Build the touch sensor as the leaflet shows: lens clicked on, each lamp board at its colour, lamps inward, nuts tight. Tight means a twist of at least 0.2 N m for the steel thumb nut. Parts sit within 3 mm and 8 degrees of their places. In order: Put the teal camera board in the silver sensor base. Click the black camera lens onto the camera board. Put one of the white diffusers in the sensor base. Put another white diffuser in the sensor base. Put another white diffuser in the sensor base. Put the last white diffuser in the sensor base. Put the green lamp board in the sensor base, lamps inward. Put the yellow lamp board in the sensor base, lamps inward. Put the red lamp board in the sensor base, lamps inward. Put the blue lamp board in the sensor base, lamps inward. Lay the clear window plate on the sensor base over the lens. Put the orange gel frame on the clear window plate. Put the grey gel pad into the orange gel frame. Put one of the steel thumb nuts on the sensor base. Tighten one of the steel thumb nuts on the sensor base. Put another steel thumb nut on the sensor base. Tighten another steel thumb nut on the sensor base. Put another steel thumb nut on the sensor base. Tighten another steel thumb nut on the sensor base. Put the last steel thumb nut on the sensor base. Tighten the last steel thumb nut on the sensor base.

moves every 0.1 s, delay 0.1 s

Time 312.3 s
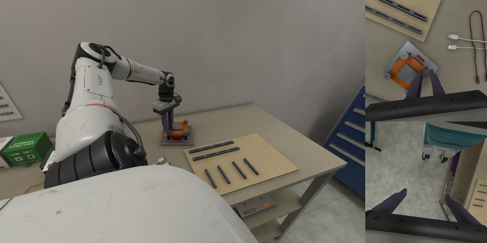C533 R581551230500600500466500594128e582503157 L483620412500600500428500430025e446524353 E570533

L500499500500550500500
L500499500500550500500
L500499500500546500515
L500499500500529500508
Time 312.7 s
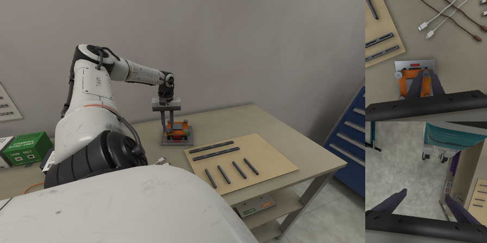C533 R581551230500600500466500594128e582503157 L483620412500600500400500499025e445526353 E570533

hold
L500499500
L500499500500496500500
L500500499500477500500
